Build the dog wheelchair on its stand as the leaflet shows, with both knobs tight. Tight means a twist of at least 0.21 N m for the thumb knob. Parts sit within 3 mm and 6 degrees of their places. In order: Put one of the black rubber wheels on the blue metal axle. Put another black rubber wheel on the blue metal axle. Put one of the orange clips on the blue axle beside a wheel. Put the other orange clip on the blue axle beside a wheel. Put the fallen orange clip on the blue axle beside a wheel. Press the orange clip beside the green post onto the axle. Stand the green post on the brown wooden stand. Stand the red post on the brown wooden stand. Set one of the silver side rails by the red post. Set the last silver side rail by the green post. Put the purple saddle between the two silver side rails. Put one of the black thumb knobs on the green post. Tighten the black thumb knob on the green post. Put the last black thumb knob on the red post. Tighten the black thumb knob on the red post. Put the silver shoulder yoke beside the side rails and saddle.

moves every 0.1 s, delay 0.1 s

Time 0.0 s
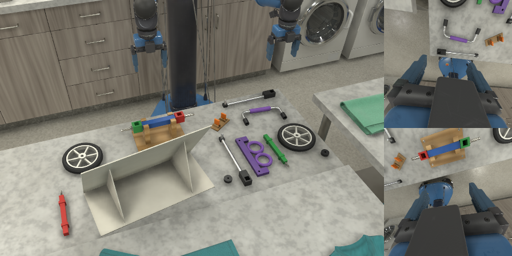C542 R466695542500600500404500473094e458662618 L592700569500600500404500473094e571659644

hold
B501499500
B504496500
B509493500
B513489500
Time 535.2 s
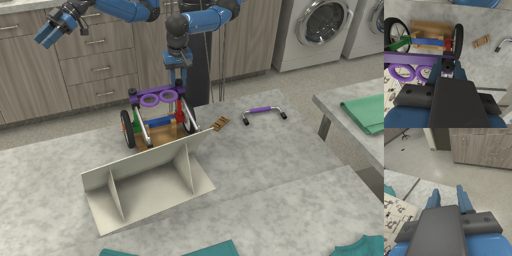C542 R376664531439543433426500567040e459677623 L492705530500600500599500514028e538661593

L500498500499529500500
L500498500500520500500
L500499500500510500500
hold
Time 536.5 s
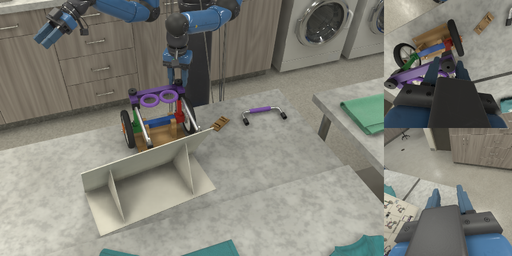C542 R376664531439542433426500567040e459677623 L492704530500600500598500479039e538661593

L501500500500467500500
L500499500500458500500
L500500500500452500500
L500500500500450500500
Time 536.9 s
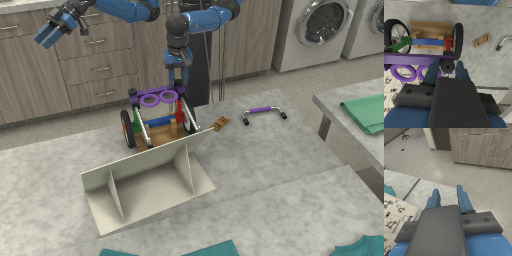C542 R376664531439543433426500567040e459677623 L492704530500600500596500529039e538661594

L500499501500449500500
L500499501500449500500
L500500500500449500500
L500500500500449500500
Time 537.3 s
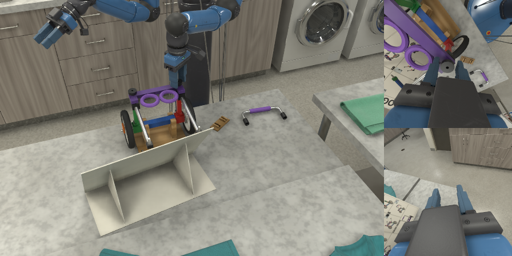C542 R376664531439543433426500567040e459677623 L492704530500600499547501588039e538661594

L500499500500449500500
L501499500500449500500
L501499500500449500500
L500500500500449500500
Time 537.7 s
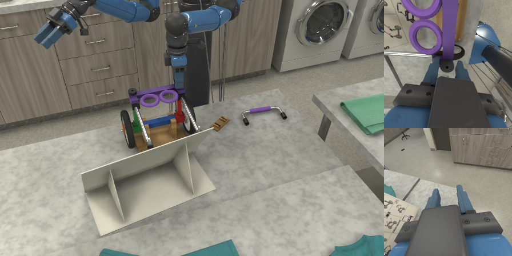C542 R376664531439543433426500567040e459677623 L492704530500600499471501596039e538661594

L500500500500449500500
L500499500500449500500
L500499500500449500500
L500500500500450501500
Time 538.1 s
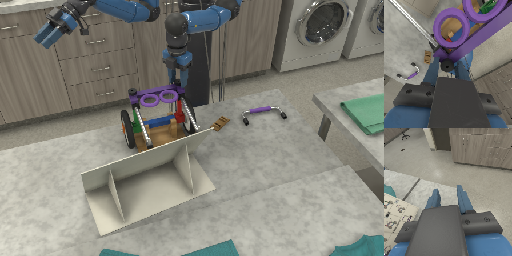C542 R376664531439543433426500567040e459677623 L492704530501600500412501547039e538661593

L500500501500449501500
L501500501500449500500
L500500500500450500500
L500500500500449500500
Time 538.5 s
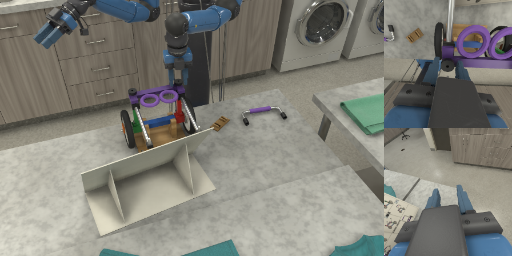C542 R376664531439543433426500567040e459677623 L492704530500600500404500471039e538661593

L500499500500449500500
L500499500500449500500
L500500500500449500500
L501500500500449500500
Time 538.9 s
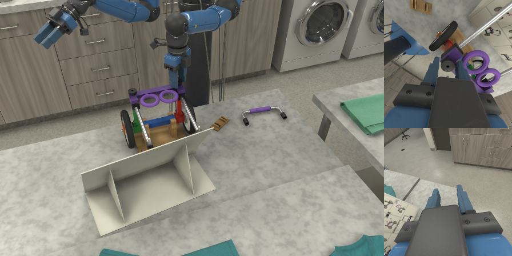C542 R376664531439543433426500567040e459677623 L492704530500600500453500412039e538661593

L500500500500450500500
L500500501500456500500
L500500501500463500500
L500500501500471500500
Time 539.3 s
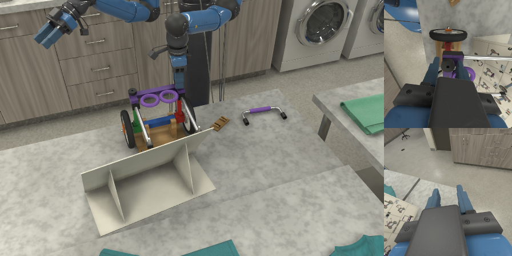C542 R376664531439543433426500567040e459677623 L492704530500600500525500403039e538661593

L499500500500480500500
L499500500499490500500
L500500500499497500500
hold
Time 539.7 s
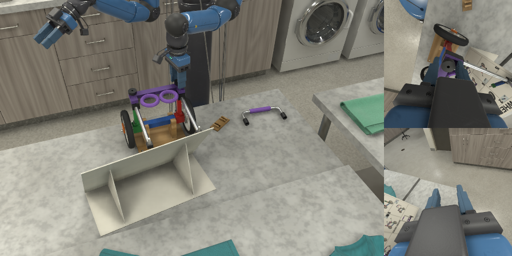C542 R376664531439543433426500567040e459677623 L492704530500600500554500416039e538661593

L500499500500500500495
hold
hold
hold
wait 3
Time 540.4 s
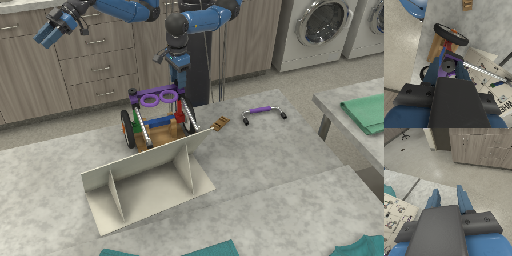C542 R376664531439543433426500567040e459677623 L492704530500600500555500416039e538661593

L501500500500500500495
hold
L500500500500500500495
hold
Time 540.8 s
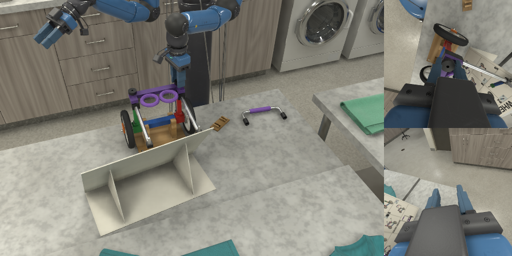C542 R376664531439543433426500567040e459677623 L492704530500600500555500416030e538661593

L500500501500500500495
hold
hold
hold
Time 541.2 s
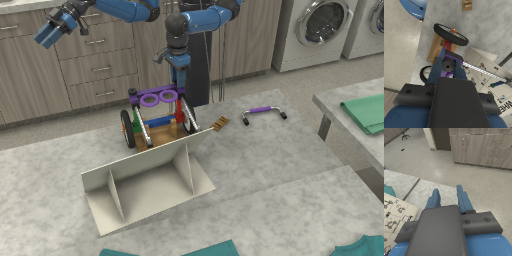C542 R376664531439543433426500567040e459677623 L492704530500600500555500416029e538661594

hold
hold
L501501500
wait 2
L500501500500508500500
L501500500500517500500
L501500500501526500500
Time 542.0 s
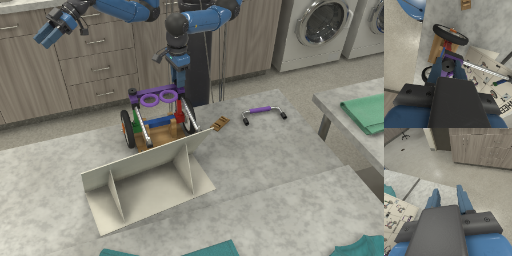C542 R376664531439543433426500567040e459677623 L492704530500600500547500412029e538661593

L501500500501534500500
L501500501500541500500
L501500501500547500500
L501500501500550500500
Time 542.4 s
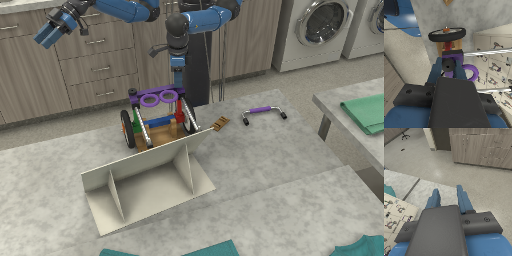C542 R376664531439543433426500567040e459677623 L492704530499600500493500400029e538661593

L501500500500549500500
L501500500500549499500
L501500500500550499500
L500500501500550500500
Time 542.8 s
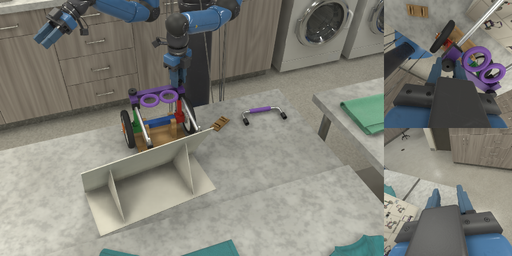C542 R376664531439543433426500567040e459677623 L492704530500600500426500433029e538661593

L500500501500550500500
L500500500500550499500
L500500500500549499500
L500500500500548499500
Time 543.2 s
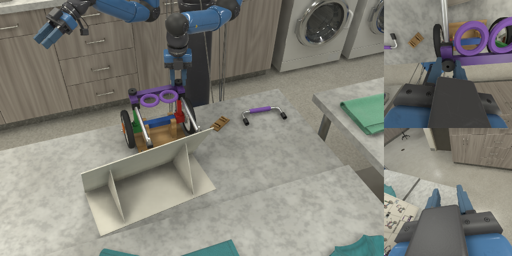C542 R377664531439542433426500567040e459677623 L492704530500600500400500503029e538661594

L500500500500546500500
L500500500500544500500
L500500500500542499500
L500500500500539499500
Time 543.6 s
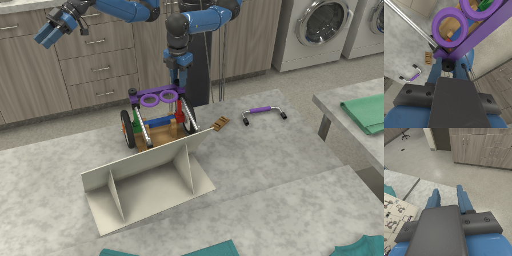C542 R377664531439543433426500567040e459677623 L492704530500600500425500566029e538661594

L500500500500536500500
L500500500500534500500
L500500500500531500500
L500500500500522500500
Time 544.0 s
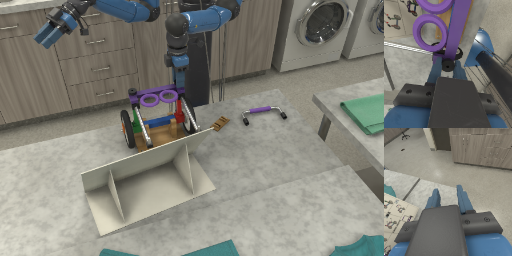C542 R376664531439543433426500567040e459677623 L492704530500600500470500596029e538661593

L500500500500513500500
L499500500500510500500
L499500500500509500500
L499500500500509500500
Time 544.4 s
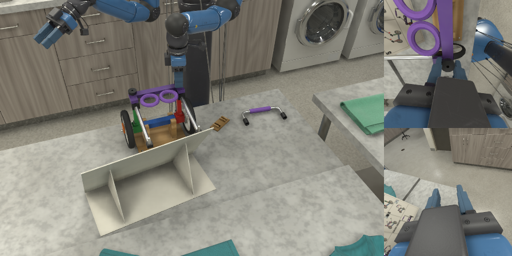C542 R377664531439542433426500567040e459677623 L492704530500600500492500600029e538661593

L499500500500509500500
L499500500500509500500
L500500500500509500500
L500500500500509500500
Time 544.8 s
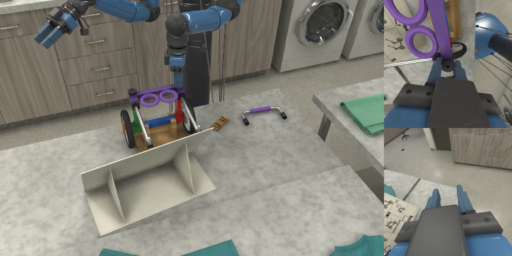C542 R377664531439542433426500567040e459677623 L492704530500600500505500600029e538661593

L499500500500509500500
L499500500500509500500
L499500500500510500500
L500500500500510500500
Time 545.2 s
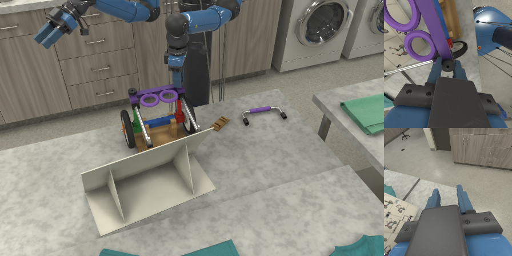C542 R377664531439542433426500567040e459677623 L492704530500600500519500598029e538661594

L500500500500509500500
L500500500500509500500
L500500500500509500500
L500500500500497500500
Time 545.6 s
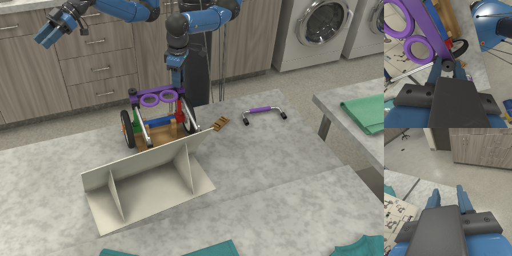C542 R376664531439543433426500567040e459677623 L492704530500600500533500594029e538661594

hold
L500500500500498500500
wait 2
L500500500500500500490
hold
L500500501500503500500
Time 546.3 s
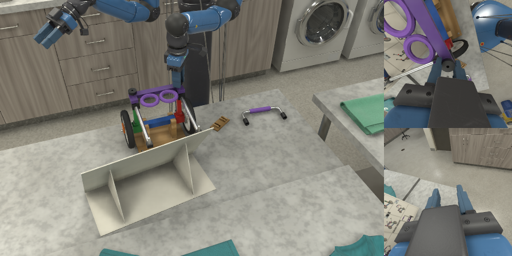C542 R376664531439543433426500567040e459677623 L492704530500600500529500596029e538661594

L500500501500506500500
L500500501500507500500
L500500500500507500500
L500500500500507500500
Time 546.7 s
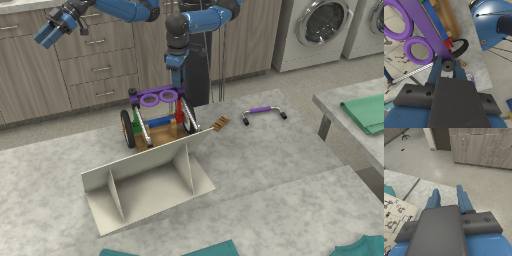C542 R376664531439543433426500567040e459677623 L492704530500600500536500593029e538661594

L500500500500507500500
L500500500500507500500
L500500500500507500500
L500500500500507500500
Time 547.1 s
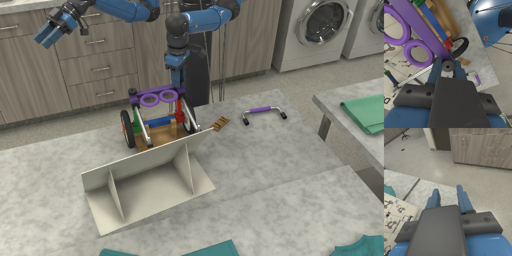C542 R376664531439543433426500567040e459677623 L492704530500600500545500589029e538661594

L500500500500507500500
L500500500500507500500
L500500500500507500500
L500500500500507500500
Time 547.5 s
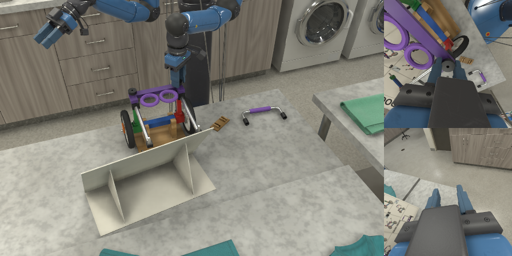C542 R376664531439543433426500567040e459677623 L492704530500600500554500584029e538661594

L500500500500507500500
L500500500500507500500
L500500500500507500500
L500500500500507500500
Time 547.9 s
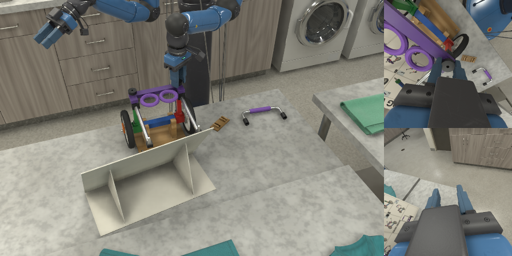C542 R376664531439543433426500567040e459677623 L492704530500600500563500578029e538661594

L500500500500507500500
L500499500500507500500
L500499500500507500500
hold
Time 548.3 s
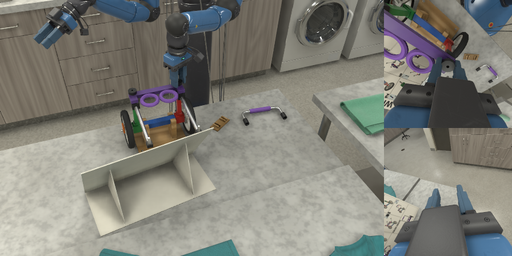C542 R376664531439543433426500567040e459677623 L492704530500600500570500571029e538661594

L500499500500502500500
hold
hold
hold
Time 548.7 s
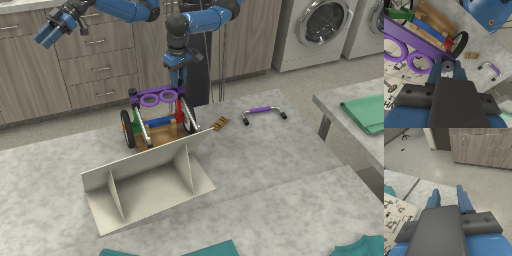C542 R376664531439543433426500567040e459677623 L492704530500600500573500568029e538661593

hold
hold
L500498501
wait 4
L500498500500504500500
L499498500500508500500
L500498500500509500500
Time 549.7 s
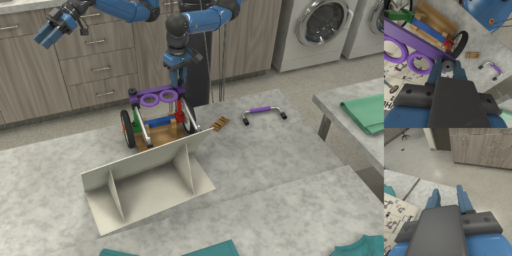C542 R376664531439543433426500567040e459677623 L492704530500600500576500565029e538661594

L500499501500509500500
L500499501500510500500
L500499501500510500500
L500499500500509500500
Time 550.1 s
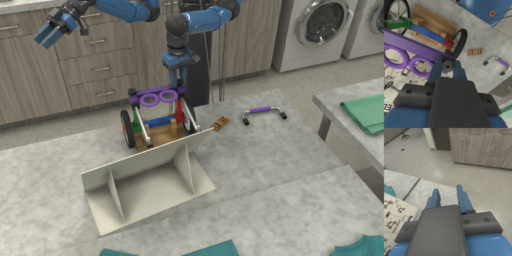C542 R376664531439543433426500567040e459677623 L492704530500600500584500554029e538661593

L500499500500509500500
L500499500500510500500
L500499500500510500500
L501499501500509500500
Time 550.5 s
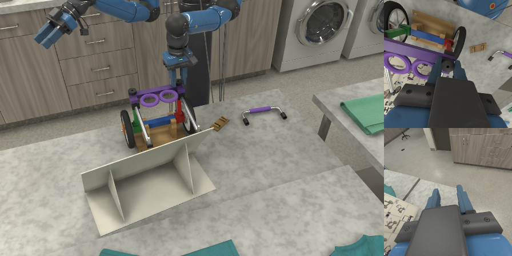C542 R376664531439543433426500567040e459677623 L492704530500600500591500542029e538661593

L501499501500509500500
L501499500500509500500
L501499500500510500500
L500499501500510500500
